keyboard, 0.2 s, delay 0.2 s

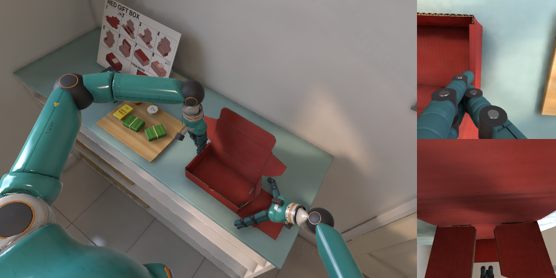R 203 808 304, -61 63 47, -61 0 -79, 126, tips 0 -102 126, 12 99 133, -12 103 129. L 1 719 470, 7 100 -5, -79 8 60, 0, tips 0 -23 143, 12 -24 157, -12 -25 157. Base. Camera 1645, 5 82 56, 100 -7 0

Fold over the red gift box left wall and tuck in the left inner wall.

R> a2 w1
